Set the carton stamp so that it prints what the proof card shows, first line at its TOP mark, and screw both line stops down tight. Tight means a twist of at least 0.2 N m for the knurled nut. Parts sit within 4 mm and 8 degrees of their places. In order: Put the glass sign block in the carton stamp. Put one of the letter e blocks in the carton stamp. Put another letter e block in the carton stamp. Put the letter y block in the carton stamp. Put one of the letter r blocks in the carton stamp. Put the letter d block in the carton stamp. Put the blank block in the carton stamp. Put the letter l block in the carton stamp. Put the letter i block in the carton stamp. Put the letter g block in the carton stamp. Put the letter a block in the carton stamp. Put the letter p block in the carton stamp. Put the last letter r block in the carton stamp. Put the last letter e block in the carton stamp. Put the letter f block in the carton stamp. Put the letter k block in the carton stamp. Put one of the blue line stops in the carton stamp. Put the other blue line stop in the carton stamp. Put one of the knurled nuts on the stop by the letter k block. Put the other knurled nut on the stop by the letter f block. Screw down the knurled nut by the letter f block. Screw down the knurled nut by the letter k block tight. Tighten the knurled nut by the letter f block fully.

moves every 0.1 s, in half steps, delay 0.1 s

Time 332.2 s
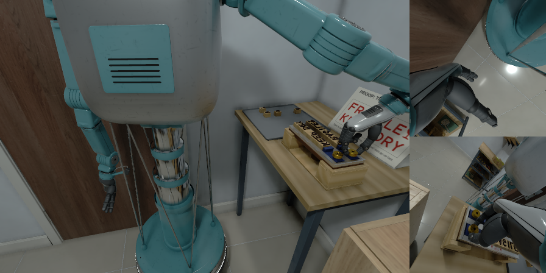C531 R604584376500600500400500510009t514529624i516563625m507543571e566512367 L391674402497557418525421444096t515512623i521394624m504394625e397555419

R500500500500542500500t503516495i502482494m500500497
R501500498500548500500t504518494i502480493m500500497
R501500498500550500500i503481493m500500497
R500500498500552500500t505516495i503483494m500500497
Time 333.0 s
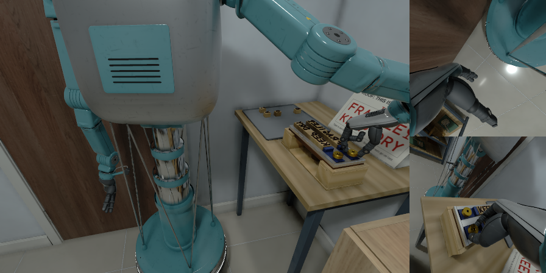C531 R604584376500600500429500570009t514529624i515562625m507544564e559516365 L391674402497557418525421444096t515512623i521394624m504394625e397555419

R498498499500552500500
R498498499500550500500
R498498499500550500500
R496498499500552500500
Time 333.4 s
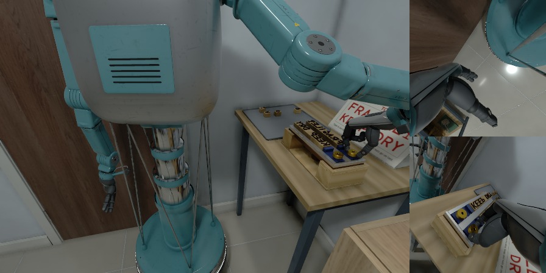C531 R605584376500600500460500592009t514529624i515562625m507545563e552519362 L391674402497557418525421444096t515512623i521394624m504394625e397555419

R496498499500552500500
R496498499500550500500
R496498499500550500500
R496498501500550500500
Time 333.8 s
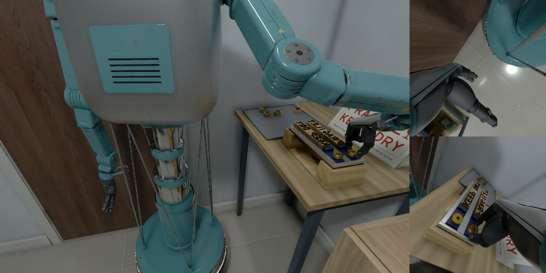C531 R605584376500600500496500600009t514529624i515562625m507545563e543522360 L391674402497557418525421444096t515512623i521394624m504394625e397555419

R496498501500552500500
R494498501500552500500
R494500501500550500500
R494500501500550500500
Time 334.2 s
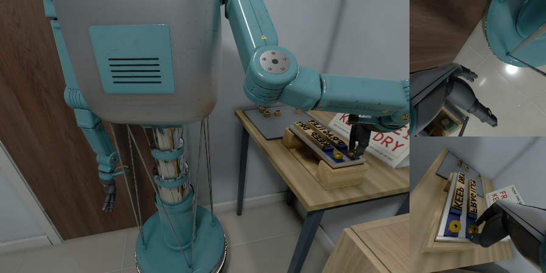C531 R605584376500600500534500594009t514529624i515562625m507545563e532525360 L391674402497557418525421444096t515512623i521394624m504394625e397555419

R494498501500550500500
R494498501500550500500
R494498501500552500500t506519495
R494500501500546500500
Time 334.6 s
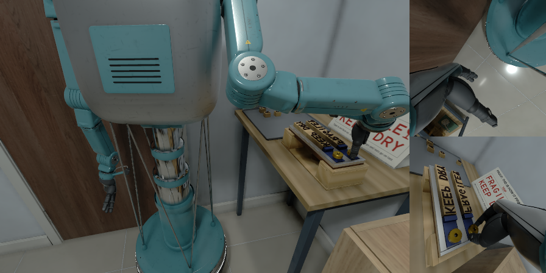C531 R605584376500600500566500575009t514529624i515562625m507545563e522527361 L391674401497557418525421444096t515512623i521394624m504394625e397555419

R495500503500534500500
R495500503500520500500
hold
hold
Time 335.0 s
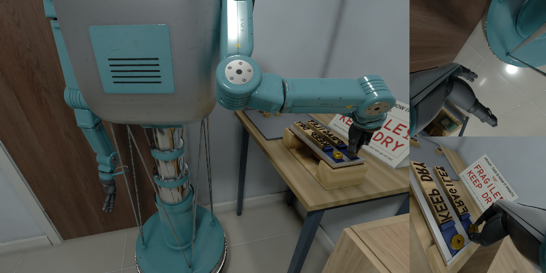C531 R605584375500600500581500559009t514530624i515563625m507545563e516529363 L391674401497557418525421444096t515512623i521394624m504394625e397555419

Rt504513496i502485495
Rt502505499i501495499
Rt500499500i500501500
Ri500501500
Rt500498500i500501500
R499500502t500498500i500501500
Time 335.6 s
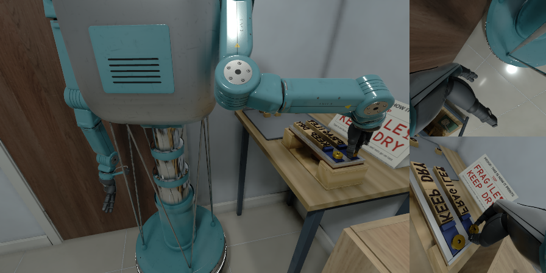C531 R604584376500600500581500559012t514528624i515566626m507545563e516529363 L391674402497557418525421444096t515512623i521394624m504394625e397555419

Rt501495500i500504500m500500502
Ri500504499m500498504
Rt501497500m500498507
Ri500501500m500499507
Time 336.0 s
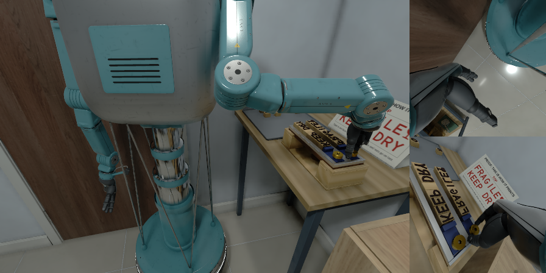C531 R604584376500600500580500559017t514524624i515569625m507543566e516529363 L391674402497557418525421444096t515512623i521394624m504394625e397555419

Rm499500506
R500492500m499501504
R500486500500498500500m500500502
R500482500500488500500m500501502
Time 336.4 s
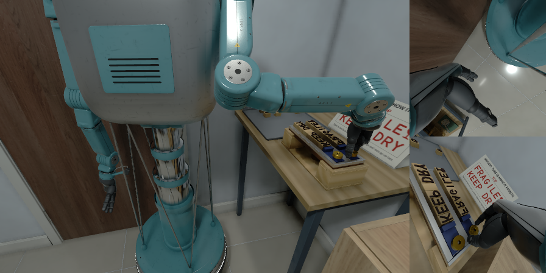C531 R604583376500600500580500560018t515524624i515571626m506543573e516529363 L391674402497557418525421444096t515512623i521394624m504394625e397555419

R500480500500472500500
R501488498500456500500
R502496500500440500500e551486489
R500500500500422500500
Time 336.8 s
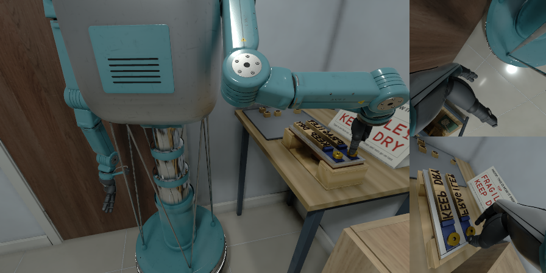C531 R604580376500600500563500577018t515524624i515570626m506544574e520526360 L391674401497557418525421444096t515512623i521394624m504394625e397555419

R500500500500406502500
R502500500500396502500
R502500500500394500500
R500500502500394500500
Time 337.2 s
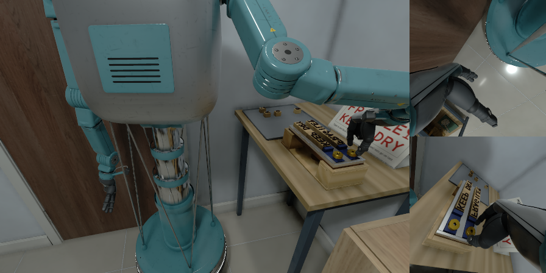C531 R604580376500600500499500600018t515524624i515570626m506544574e537521358 L391674402497557418525421444096t515512623i521394624m504394625e398555421

R500500502500396500500
R500500500498396500500
R500500500498394500500
R500500500498394500500
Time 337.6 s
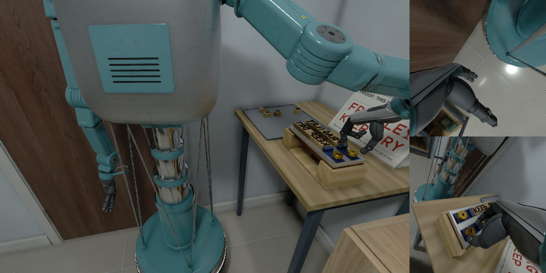C531 R604580376500600500429500571018t515524624i515570626m506544574e556515362 L391674402497557418525421444096t515512623i521394624m504394625e398555421

R500500500498400500500
R500500500500422500500
R500500500500448500500
R500500500500474500500
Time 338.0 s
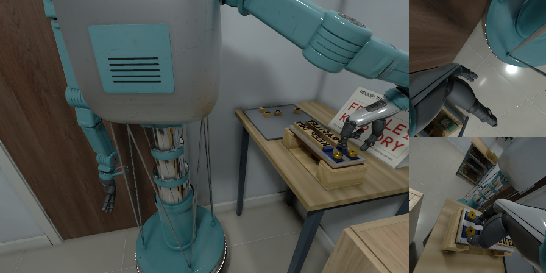C531 R604580376500600500401500514018t515524624i515570626m506544574e564510365 L391674402497557418525421444096t515512623i521394624m504394625e398555421

hold
hold
R500506500500500500500
R502512500
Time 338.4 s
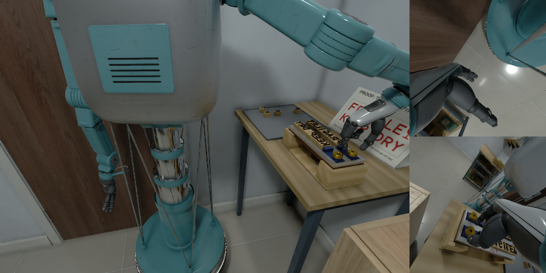C531 R604580376500600500400500507018t515524624i515570626m506544574e565509365 L391674402497557418525421444096t515512623i521394624m504394625e398555421

R502516501
R500516502
R498512500
R500508498
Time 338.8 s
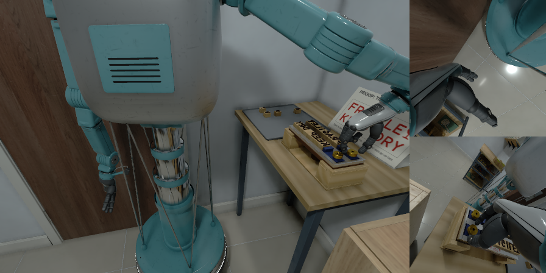C531 R604584376500600500400500506018t515524624i515570626m506544574e566511366 L391674402497557418525421444096t515512623i521394624m504394625e398555421

hold
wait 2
Rt500504500i500494499
hold
Ri500494500
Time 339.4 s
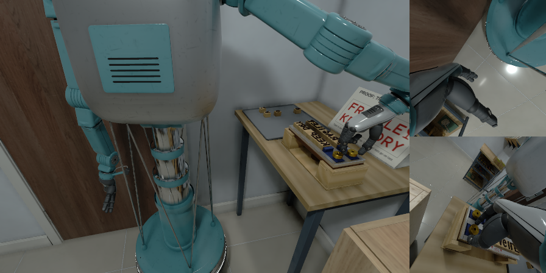C531 R604584376500600500400500506017t515524624i515570626m506544574e566511367 L391674402497557418525421444096t515512623i521394624m504394625e398555421

Rt500504500i500496500
Ri500501500
Rt500504500
R500500500500506500500t501505499i501492498m500500499
R500500500500516500500t501512496i502484496m500500497
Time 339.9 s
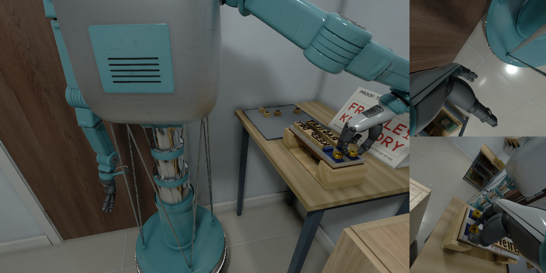C531 R604584376500600500400500506011t515528624i515566625m506544574e566511367 L391674402497557418525421444096t515512623i521394624m504394625e398555421

R498500500500530500500t502518494i503479494
R500500500500542500500m500500497
R502500500500550500500t503519494m500500497
R500500500500550500500m500500497
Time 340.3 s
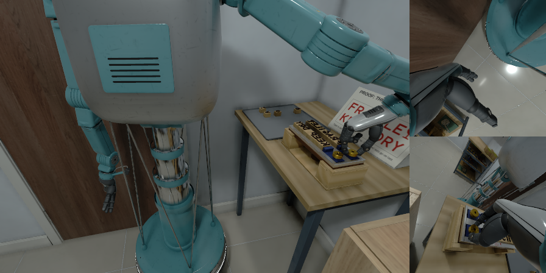C531 R604584376500600500404500526009t514530624i515563625m506544571e564513366 L391674402497557418525421444096t515512623i521394624m504394625e398555421

R500500500500550500500m500500497
R500500500500550500500m500500497
R500500500500552500500
R500500500500552500500m500500497
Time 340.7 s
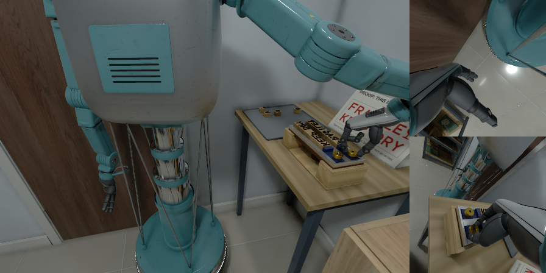C531 R604584376500600500420500560009t514530624i515563625m506544567e561515365 L391674402497557418525421444096t515512623i521394624m504394625e398555421

R500500500500550500500
R500500500500550500500m500500497
R500500500500550500500
R500498500500550498500
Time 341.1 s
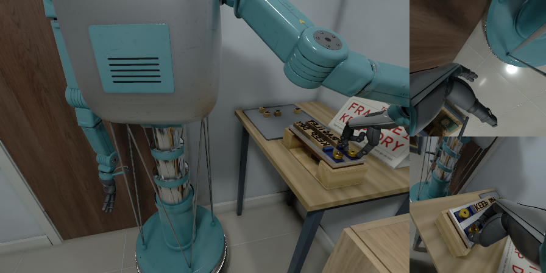C531 R604584376499600500448500585009t514530624i515563625m507544564e554518363 L391674402497557418525421444096t515512623i521394624m504394625e398555421

R500498500500550498500
R500500500500550500500
R500500500502550500500
R498500500502550500500
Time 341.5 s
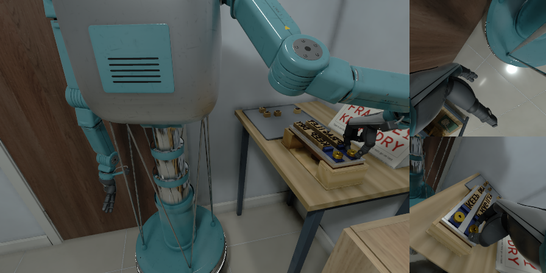C531 R604584376499600500483500599009t514530624i515563625m507544563e545521361 L391674402497557418525421444096t515512623i521394624m504394625e398555421

R498498500500550500500
R500498500500550500500
R500500500500550500500
R498500500500550498500
